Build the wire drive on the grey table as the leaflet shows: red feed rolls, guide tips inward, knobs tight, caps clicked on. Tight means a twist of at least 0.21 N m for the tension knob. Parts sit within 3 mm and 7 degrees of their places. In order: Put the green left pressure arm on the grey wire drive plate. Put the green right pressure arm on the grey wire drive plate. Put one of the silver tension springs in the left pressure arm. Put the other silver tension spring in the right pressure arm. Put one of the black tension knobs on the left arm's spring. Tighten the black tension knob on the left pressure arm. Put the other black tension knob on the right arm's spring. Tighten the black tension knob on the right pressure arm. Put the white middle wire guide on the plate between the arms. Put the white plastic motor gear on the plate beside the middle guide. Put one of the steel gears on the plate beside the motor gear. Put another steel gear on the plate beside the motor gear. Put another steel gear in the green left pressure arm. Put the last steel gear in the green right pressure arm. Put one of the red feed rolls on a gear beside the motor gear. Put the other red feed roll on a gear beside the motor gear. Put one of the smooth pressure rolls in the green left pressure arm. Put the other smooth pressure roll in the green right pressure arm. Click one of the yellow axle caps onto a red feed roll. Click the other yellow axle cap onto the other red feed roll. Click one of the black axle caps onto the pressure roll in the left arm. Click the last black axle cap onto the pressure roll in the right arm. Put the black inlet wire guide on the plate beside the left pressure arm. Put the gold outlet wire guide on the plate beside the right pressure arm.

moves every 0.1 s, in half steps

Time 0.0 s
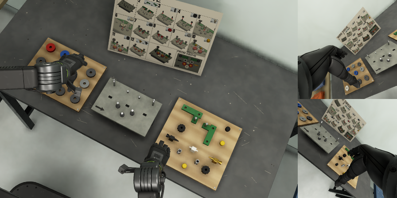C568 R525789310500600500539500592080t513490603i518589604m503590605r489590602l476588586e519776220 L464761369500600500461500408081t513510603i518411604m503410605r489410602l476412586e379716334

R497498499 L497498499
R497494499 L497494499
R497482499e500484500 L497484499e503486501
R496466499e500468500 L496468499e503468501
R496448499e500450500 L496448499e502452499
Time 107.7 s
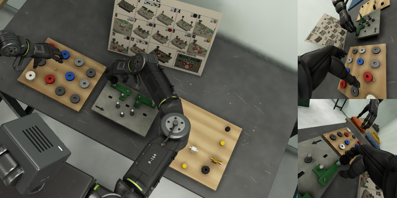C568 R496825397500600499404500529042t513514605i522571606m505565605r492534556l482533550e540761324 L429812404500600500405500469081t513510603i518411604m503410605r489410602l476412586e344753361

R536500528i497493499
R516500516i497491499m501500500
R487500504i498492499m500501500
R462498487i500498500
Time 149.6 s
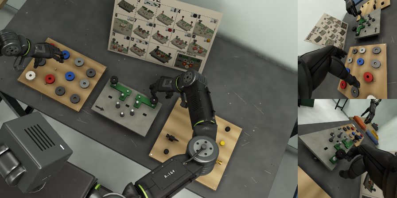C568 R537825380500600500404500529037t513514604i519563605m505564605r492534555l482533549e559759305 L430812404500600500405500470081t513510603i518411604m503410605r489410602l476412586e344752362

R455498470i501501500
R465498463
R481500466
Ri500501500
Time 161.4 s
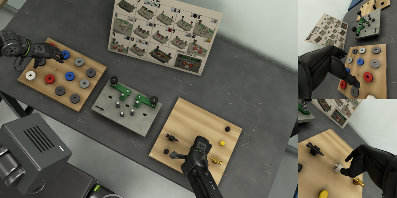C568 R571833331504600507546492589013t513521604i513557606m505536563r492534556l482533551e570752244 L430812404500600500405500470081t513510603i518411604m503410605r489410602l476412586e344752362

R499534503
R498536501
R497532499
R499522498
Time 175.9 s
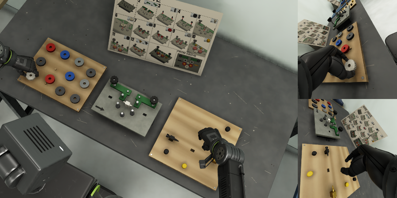C568 R573811330500600500470500595011t513523604i513556606m505536563r492534555l482533550e569748238 L406845406502600500400502504020t513483604i512438605m505464557r492467551l482467546e345759361

hold
Lm500500498r500500498l500500498
hold
L499490498
L499472498m500499499r500499499l500499499
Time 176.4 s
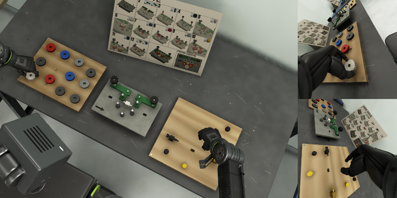C568 R573811330500600500470500595011t513523604i513556606m505536563r492534555l482533550e569748238 L406845406502600500400502504020t513483604i512438605m505464554r492467549l482466544e345759361

L507446496500502500500
L518420490500506500500
L540408479500508500500
L563410467500510500500m500499499r499499499
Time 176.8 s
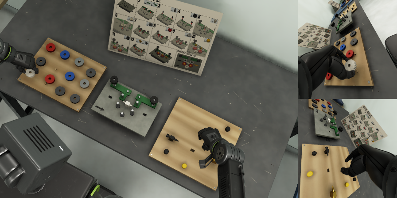C568 R573811330500600500470500595011t513523604i513556606m505536563r492534555l482533550e569748238 L408834405502600500400502506020t513483604i512438605m505463553r492466548l482465543e342755359

R499500498 L585422458499510498500
L601438454499510498500
L610452449499512498500
L615464447500512500500e541510544
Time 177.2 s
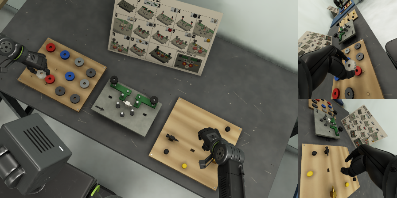C568 R573811330500600500470500595011t513523604i513556606m505536563r492534555l482533550e569748239 L424823398502600500401502512021t513483604i512438605m505462552r491465547l482465543e344755361

L619474444500512500500e552508553
L619482444500510500500
L620488443499510498500
L619492444499510498500
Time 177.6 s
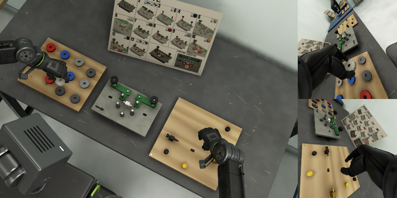C568 R573811330500600500470500595011t513523604i513556606m505536563r492534555l482533550e569748238 L443819389502600500402502518021t513483604i512438605m505462552r491465547l482465543e353756370

L620496443499510498500
L620498443499510498500
L620500443499510498500
L619500444501510497500e613516546
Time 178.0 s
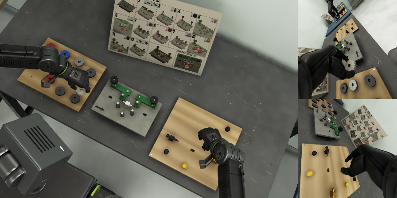C568 R573811330500600500470500595011t513523604i513556606m505536563r492534555l482533550e569748238 L464819380502600499403502524021t513483604i512438605m505462552r491465547l482465543e369760379

L619502444502510499500
L617504444502512499500
L611504446499512498500
L602506451499510498500
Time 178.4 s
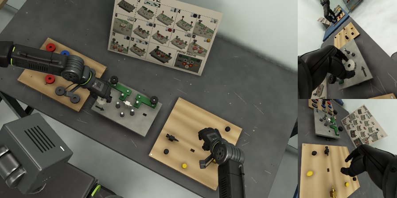C568 R573811330500600500470500595011t513523604i513556606m505536563r492534555l482533550e568748238 L483820371502600499405502530021t513483604i512438605m505462552r491465547l482465543e388763385

L589510457499510498500
L576514463501510497500
L558522471501510497500
L536532482501510497500
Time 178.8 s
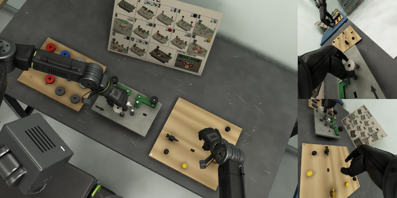C568 R573811330500600500470500595011t513523604i513556606m505536563r492534555l482533550e568748238 L498822364502600499407502536021t513483604i512438605m505462552r491465547l482465543e403766385

L516536491500508500500e528514495
L503532497
L499522498t499486498r500499499
L497514499
